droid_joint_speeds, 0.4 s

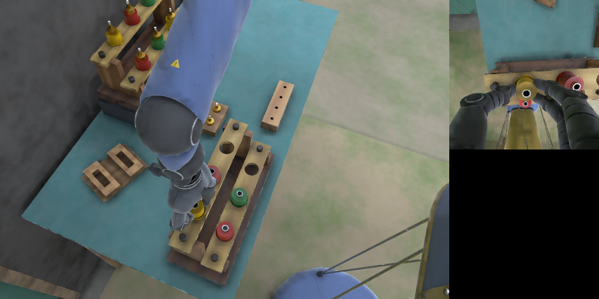R joints 97 16 -115 116 -69 -4 -79, 594 13 211, 0 -4 -100, -5 -100 4, 28, tips 0 -24 176, 15 26 178, -15 26 178. Torso joints 890. Base. Camera 425 231 944, 20 -46 -86, -90 -43 2

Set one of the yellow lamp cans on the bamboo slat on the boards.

[-0.02, 0.00, -0.01, -0.02, 0.01, -0.02, -0.02, 0.92, 0.000, 0.000, 0.000, 0.000, -0.003, -0.003, 0.000, 0.000, 0.000, 0.000, 0.000, 0.000, 0.000]
